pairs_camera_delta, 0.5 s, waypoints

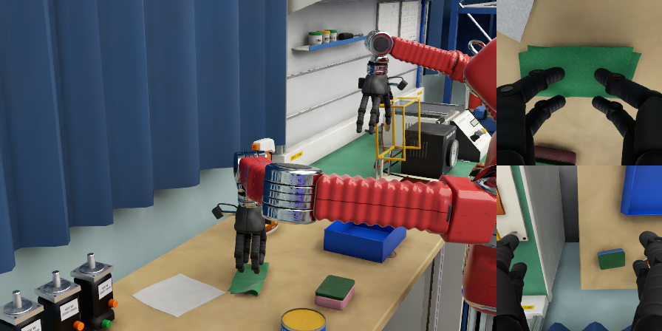R 372 -122 1797, 1 96 28, -52 24 -82, 126, tips 18 -74 147, 18 74 147, -18 74 147, -18 -74 147. L 7 230 1433, 1 96 28, 20 -28 94, 31, tips 18 23 146, 18 -24 146, -18 -24 146, -18 24 146. Camera 1517, 0 -96 -28

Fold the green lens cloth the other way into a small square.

R: position x=+0 y=+0 z=+0 rotation rx=+0.1 ry=+0.0 rz=+0.0 | L: position x=-2 y=+30 z=+9 rotation rx=+0.1 ry=+0.5 rz=+0.4 grip=-1 thumb thumb_x=+0 thumb_y=+0 thumb_z=+0 middle middle_x=+0 middle_y=+0 middle_z=+0 ring ring_x=+0 ring_y=-1 ring_z=+0
